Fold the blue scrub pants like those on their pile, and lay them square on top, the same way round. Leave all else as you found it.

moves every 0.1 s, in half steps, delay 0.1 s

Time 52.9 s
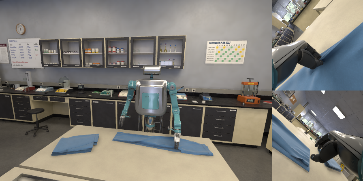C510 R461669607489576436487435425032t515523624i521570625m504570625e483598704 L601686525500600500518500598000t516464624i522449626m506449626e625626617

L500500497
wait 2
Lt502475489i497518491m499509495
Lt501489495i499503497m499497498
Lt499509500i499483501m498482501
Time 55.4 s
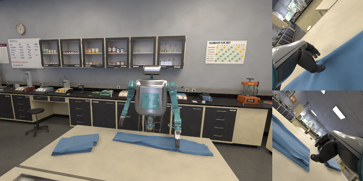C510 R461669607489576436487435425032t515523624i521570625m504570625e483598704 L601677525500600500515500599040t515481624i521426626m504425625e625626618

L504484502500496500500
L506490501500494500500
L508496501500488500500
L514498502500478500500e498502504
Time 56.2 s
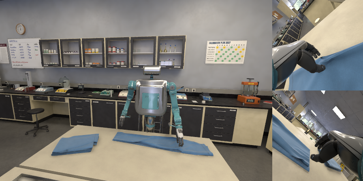C510 R461669607489576436487435425032t515523624i521570625m504570625e483598704 L608674525500600500490500599040t515481624i521426626m504425625e625626620

L571500500500464500500
L580500501502464499500
L587500500500464497500
L591500499499464498500
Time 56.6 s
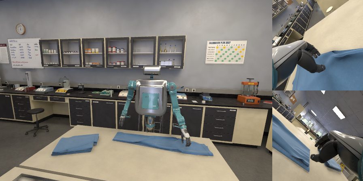C510 R461669607489576436487435425032t515523624i521570625m504570625e483598704 L626674525500600500461500592040t515481624i521426626m504425625e626625620

L594502500500464500500
L594502500500464500500
L594500500499464498500
L591500502499462498500
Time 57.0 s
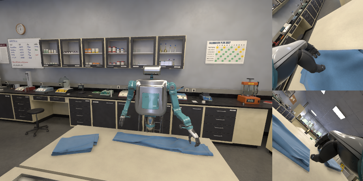C510 R461669607489576436487435425032t515523624i521570625m504570625e483598704 L643675525500600500441500581040t515481624i521426626m504425625e627625619

L587502500502462499500
L578502499502464499500
L571502500500466500500
L561502500499466498500e508494471
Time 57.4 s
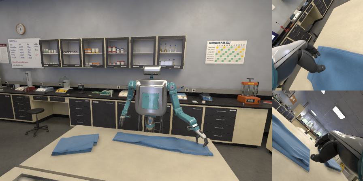C510 R461669607489576436487435425032t515523624i521570625m504570625e483598704 L663675525499600500420499560040t515481624i521426626m504425625e629624612

L551500500499466498500
L540502499500466497500
L528504501502472499500
L520506500500480500500
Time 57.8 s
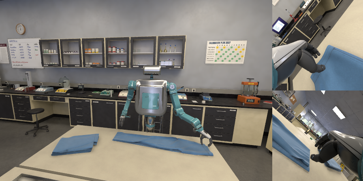C510 R461669607489576436487435425032t515523624i521570625m504570625e483598704 L672676525500600500408500539040t515481624i521426626m504425625e629623606

L514508499500488500500
L510514500
L509518498500496500500
L509520498
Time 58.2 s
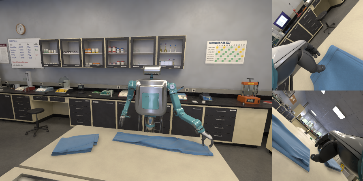C510 R461669607489576436487435425032t515523624i521570625m504570625e483598704 L674678525500600500406500534040t515481624i521426626m504425625e629622604

L507522499499496498500
L506524501
L504524499500498500500
L503520498500498500500
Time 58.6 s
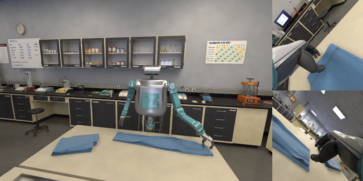C510 R461669607489576436487435425032t515523624i521570625m504570625e483598704 L676684525500600500405500531040t515481624i521426626m504425625e629622601

L503518498500498500500
L502518499500498500500
L500514500500498500500
L500508500
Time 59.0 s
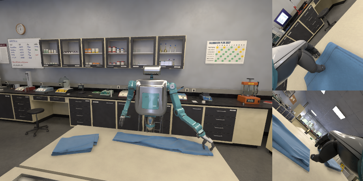C510 R461669607489576436487435425032t515523624i521570625m504570625e483598704 L676687525500600500405500530040t515481624i521426626m504425625e629621600

hold
hold
L497502500t500498500i500504500m500503500
L496502501t500495500i500506500m500505500
L494500502i500507500m500505500
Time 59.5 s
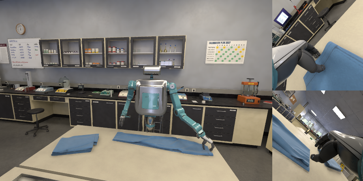C510 R461669607489576436487435425032t515523624i521570625m504570625e483598704 L676687525500600500405500530036t514479624i521429626m504428625e628621600

L494500502t501496500i500507500m500505500
L496502501t501496500i500507500m500505500
L496502501t500496500i500507500m500505500
L496502501t500496500i500507499m500505500
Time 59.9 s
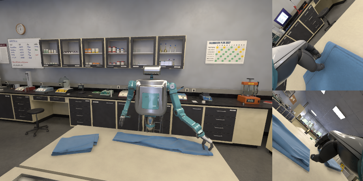C510 R461669607489576436487435425032t515523624i521570625m504570625e483598704 L675687525500600500405500530024t515475624i521437626m504434626e628622600

L496502501t500495500i500507499m500506500
L494502502t501495500i500507500m500506500
Lt501495500i500505500m500506500
L494502502t500494500i500506500m500507499
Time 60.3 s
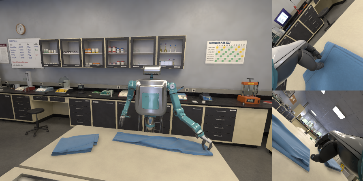C510 R461669607489576436487435425032t515523624i521570625m504570625e483598704 L674687525500600500404500530014t515471625i521443626m504440626e627622601

Lt500494500i500508499m500506499
L494502502t500494500m500506500
Lt500493500i500507498m500505500
L497502502t500493499m500505500
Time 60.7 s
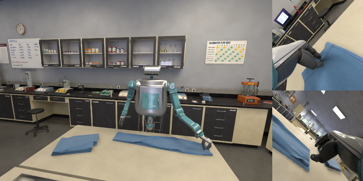C510 R461669607489576436487435425032t515523624i521570625m504570625e483598704 L673687526500600500404500530004t515466625i522449626m504446626e627622601

Lt500492499m500506499
Lt500496499i499502500m500504500
Lt501486496i498509497m500504498
Lt503474490i497517493m501508495
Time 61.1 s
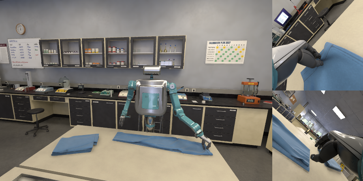C510 R461669607489576436487435425032t515523624i521570625m504570625e483598704 L672687526500600500404500530000t515465625i522449626m504449626e626622601

Lt504467485i497522489m501510493
Li497521490m501510494
hold
hold
Lm502509495
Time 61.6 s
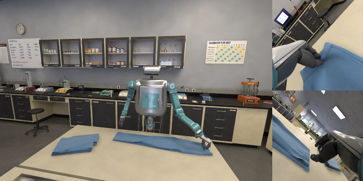C510 R461669607489576436487435425032t515523624i521570625m504570625e483598704 L672687526500600500405500530000t514463625i521451625m503451625e626622601

hold
hold
hold
hold
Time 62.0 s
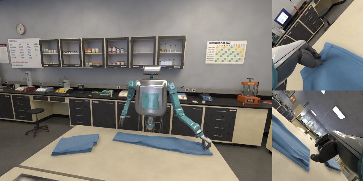C510 R461669607489576436487435425032t515523624i521570625m504570625e483598704 L672687526500600500405500530000t514462625i521451625m504450625e626622601

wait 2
L502498499
L502492496
L502490493
L504488492
L503492490500496500500
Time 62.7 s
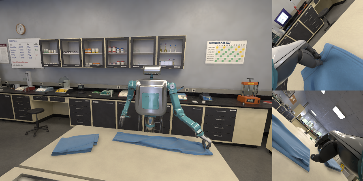C510 R461669607489576436487435425032t515523624i521570625m504570625e483598704 L673685525500600500404500530000t514462625i521451625m504450625e627622601

L503496488500494500500
L503500485500492500500
L505500483500492500500
L504500482500492500500
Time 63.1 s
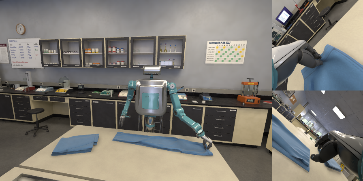C510 R461669607489576436487435425032t515523624i521570625m504570625e483598704 L673685522500600500403500525000t514462625i521451625m504450625e626621596

L504500482500492500500
L504500482499494498500
L503500485499496498500
hold
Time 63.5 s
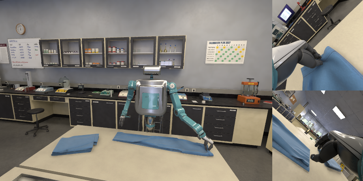C510 R461669607489576436487435425032t515523624i521570625m504570625e483598704 L674685519500600500402500521000t514462625i521451625m504450625e626619592

hold
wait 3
L502502499
hold
L503500500
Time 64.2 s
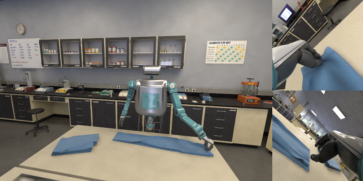C510 R461669607489576436487435425032t515523624i521570625m504570625e483598704 L674685518500600500402500520000t514462625i521451625m504450625e627618590

L501500502
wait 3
L504500499t504474489i498515493m500505496
L506500498t502494496i499497499m500492499
L506500498t502514499i500479500m500479501
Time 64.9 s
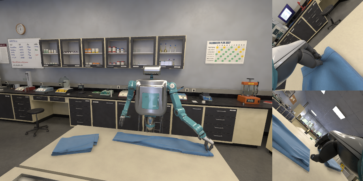C510 R461669607489576436487435425032t515523624i521570625m504570625e483598704 L674685518500600500402500520000t514462625i521451625m504450625e627618591

L507500499t502521500i501475500m500475501
L507498499t502524501i500475499m500478500
L504498499t500514500i500487499m500489499
L503498498t500504500i500496500m500497500
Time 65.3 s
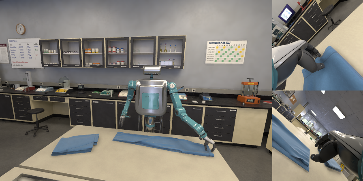C510 R461669607489576436487435425032t515523624i521570625m504570625e483598704 L676685518500600500402500520042t515482624i521425625m504424625e628617590

L504498499m500501500
L503496500i500501501
L503492500i500501500m500501500
L503486500
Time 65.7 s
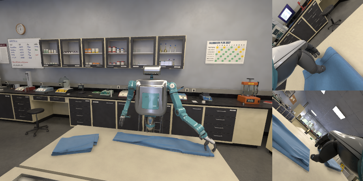C510 R461669607489576436487435425032t515523624i521570625m504570625e483598704 L677684518500600500402500520045t515483624i521423626m504423625e628617590

L503482500
L503478500
L501476502
L501484502
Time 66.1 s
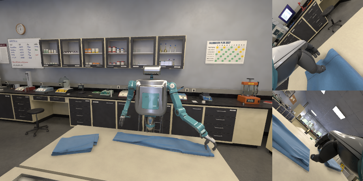C510 R461669607489576436487435425032t515523624i521570625m504570625e483598704 L677680518500600500402500520044t515483624i521424625m504424625e628618591

hold
hold
R499494496500496500500t500497500i500503500m500504500 L500492500500502500500
R499488493501492502500t500494500i500506500m500506500 L498482501500506500500
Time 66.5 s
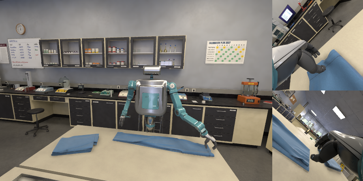C510 R461669607489576436487435425032t515523624i521570625m504570625e483598704 L678679518500600500402500520044t515483624i521424625m504424625e628618591

R498486491503488500500 L497478500500508500500
R498484491504488502500 L496478501500508500500
R497484490504486502500 L496476501500510500500
R499482488504484502500 L494474502501510502500
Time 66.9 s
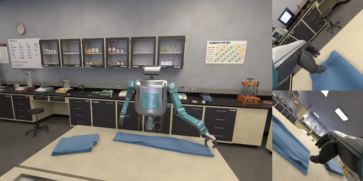C510 R460666605493578437494437423043t515518624i521576625m504576625e475595704 L677674518500600500403501526044t515483624i521424625m504424625e629619594

R500482487506484501500 L492474503500510500500
R499482486506484501500 L490474500500510500500
R499482486504484502500 L487474500500512500500
R499480483504482502500 L487474503500514500500
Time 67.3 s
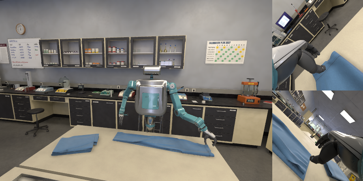C510 R460662603500580440504440420044t515518624i521576625m504576625e464591703 L675668518500600500406500533044t515483624i521424625m504424625e629620597

R499480483506480501500 L486476501500516500500
R499478483507480502500 L483478501501520502500
R498480481507480502500 L476478501501524502500
R498478481505480503500 L468478502500526500500
